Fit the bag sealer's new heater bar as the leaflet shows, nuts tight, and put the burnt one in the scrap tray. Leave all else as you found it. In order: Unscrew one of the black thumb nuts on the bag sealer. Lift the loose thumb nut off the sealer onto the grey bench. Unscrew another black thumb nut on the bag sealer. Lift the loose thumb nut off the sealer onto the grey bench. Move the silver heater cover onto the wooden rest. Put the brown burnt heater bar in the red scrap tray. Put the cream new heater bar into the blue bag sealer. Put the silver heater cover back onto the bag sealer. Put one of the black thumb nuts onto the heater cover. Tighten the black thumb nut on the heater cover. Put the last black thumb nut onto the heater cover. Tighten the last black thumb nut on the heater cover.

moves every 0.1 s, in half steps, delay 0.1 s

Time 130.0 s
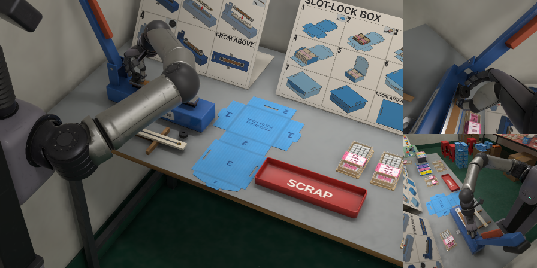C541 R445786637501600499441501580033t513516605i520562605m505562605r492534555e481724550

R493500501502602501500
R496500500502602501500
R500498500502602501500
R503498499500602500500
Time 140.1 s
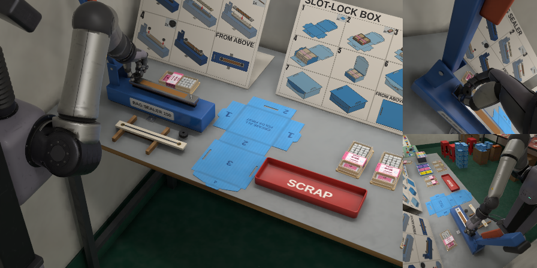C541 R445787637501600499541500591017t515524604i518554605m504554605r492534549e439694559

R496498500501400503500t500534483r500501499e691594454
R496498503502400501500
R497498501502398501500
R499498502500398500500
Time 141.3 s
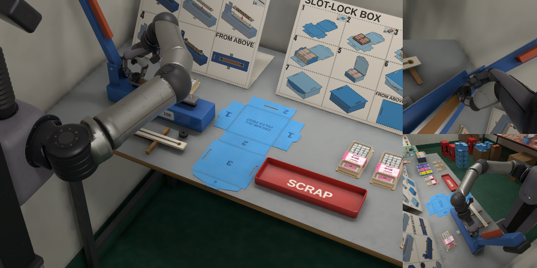C541 R445787637501600500402501522017t513525604i519554605m506555605r492536547e475737561

R494496499500414500500
R494496499500424500500t501533483m499482491
R492494498498444499500
R492494498498468499500
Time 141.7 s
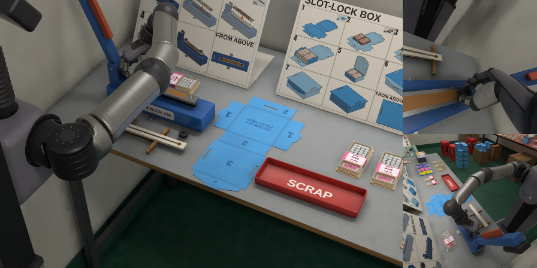C541 R445787637499600501404500472017t512525604i519554605m507555605r492536547e462741573

hold
hold
Rt506533484m495481491
hold
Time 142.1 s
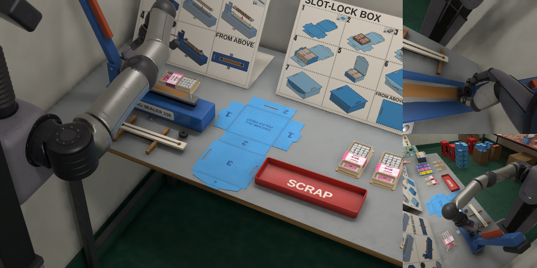C541 R445787636499600500409499459017t508525603i520553605m509556605r492536547e455742576

Rt505521492i499491497m497488495
Rt500504499i500498499m502497499
Rt499499500i500501500m504501500
Rt498498500i500503500m503503500
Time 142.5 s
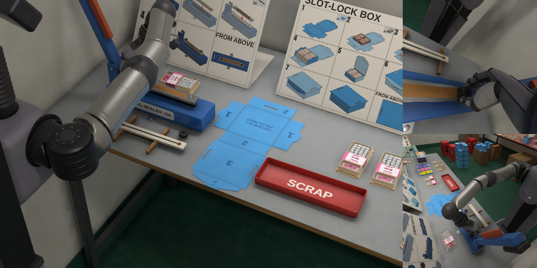C541 R445787636499600500409500459018t509524604i520554605m506556605r492536547e455742576

Rt499497499i500503500m502504500
Rt500494500i500506500m502506500r500499501
Rt503494500m499504500r500499504
Rm498502500
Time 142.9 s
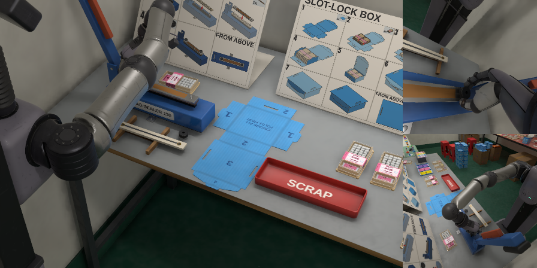C541 R445786637500600500409500459029t508518604i520559605m509562605r492536548e455741577

Rt503499501m497500500r500499505
Ri500501500r500499504
R498498499500508500500r500499504
R500498500501528498500t501501500m499500500
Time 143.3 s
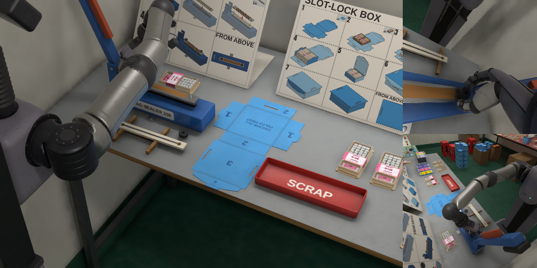C541 R444786637500600500409500459034t511516604i520561605m506563605r492534553e455741577

R500496500500550500500
R501496498500570500500
R501496498500582500500e591488431
R499496497500592500500
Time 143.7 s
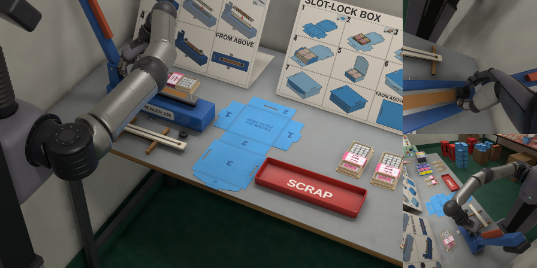C541 R445786637500600500402500480033t512517604i520562605m505563605r492534555e464740571

R498496499502598501500
R498494499502604501500
R498498499502608501500
R496498498502610501500e534442439
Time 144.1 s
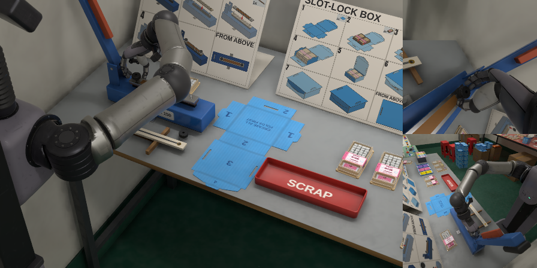C541 R445786637501600500406501534033t512517604i520562605m505563605r492534555e477736559

R496500498501612503500
R494500499501612503500
R493500501501610503500
R493500501502606501500e392348517
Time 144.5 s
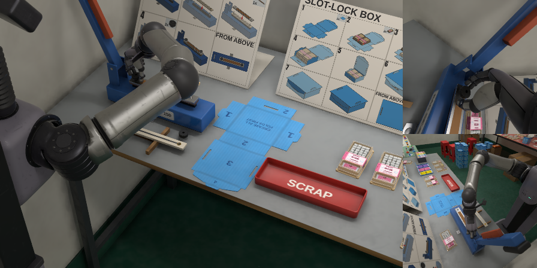C541 R445786637501600499445501583033t512517604i520562605m505563605r492534555e481724550

R496500500502602501500
R500500500502602501500
R503498499502602501500
R504496500501600498500
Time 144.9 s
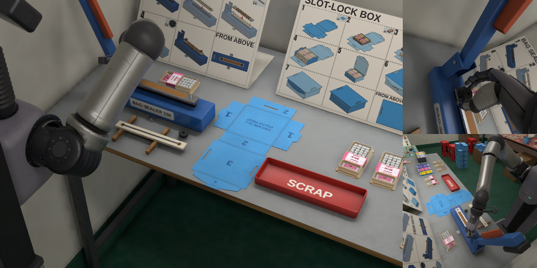C541 R444787637500600499507501600033t512517604i520562605m505563605r492534555e451696557

R502496501501594498500e371480529
R499498502501584498500
R497500501502572501500e450508520
R498500499500550500500
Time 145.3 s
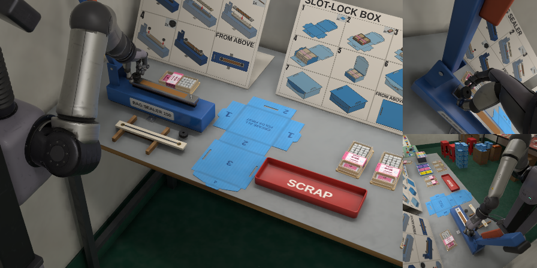C541 R445786637500600500552500585033t512517604i520562605m505563605r492534555e435694560

hold
hold
hold
hold
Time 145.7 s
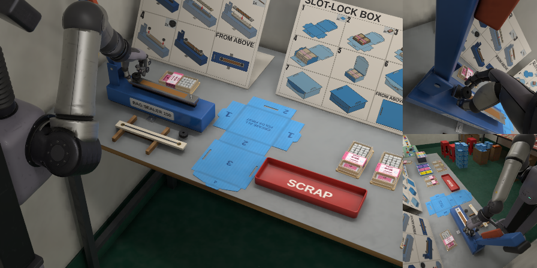C541 R445787637500600500569500572033t512517604i520562605m505563605r492534555e431695562

Rt500504500i500496500m500495500
Rt500511500i500489500m500488500
Rt501509498i499496499m500495498
Rt500501500i500498500m500497500
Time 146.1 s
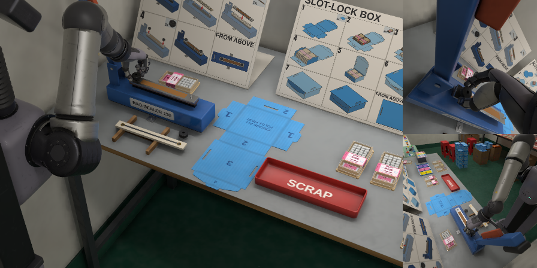C541 R445787637500600500569500572021t512523605i520555605m505556606r492534555e431695562

Rt501507498i499496499m500495498
R498498499t502521493i499488497m499487496r500500498
Rt504534485i497482494m499481492
Rt504536482i497482493m499480490r500500497
hold
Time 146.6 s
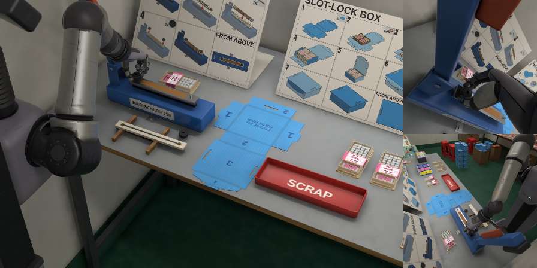C541 R444787637500600500569500572018t513524604i520553605m505555605r492534554e431695562

Rt503529487i498486495m498483493r500500498
R498498499500496500500t503526490i499488496m496485494r500500498
R498498499500478500500t503526489r500500498
R501498498500456500500r500500498
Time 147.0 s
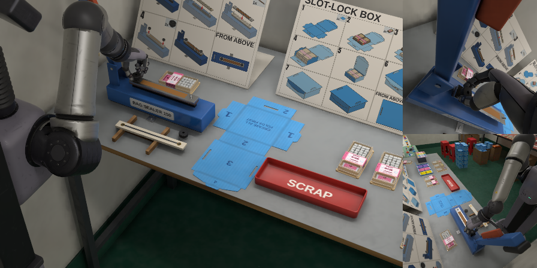C541 R444787637500600500568500573017t513525604i520553605m504555606r492534551e432695562

R501498498500436500500e554494480
R501498498500422500500t501525490r500501498
R498498499500412500500
R498498499502404501500t500529487i497487495m501485493
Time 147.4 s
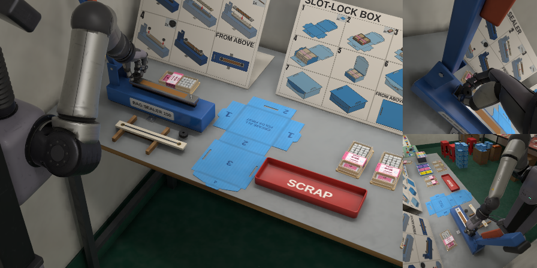C541 R444787637500600499544500590016t515525604i520553605m504554605r492534549e438694559

R497498501502400501500t500532485i497485495m501483492r500501499e692586457
R497496501502400501500t499525489i498489496m501486494
R499496502500400500500t500527488
R501496503500398500500t502530486i498488495m499484492r500501499
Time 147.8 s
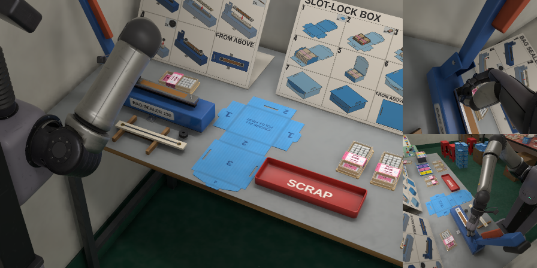C541 R444787637500600500490500600016t513524604i520551605m506555605r492535548e466704553

R501496503500394500500t503534484i498487495m499483492
R501494503501388503500t503536482m499483491
R499494502501386503500i498486494
R499494502501386503500
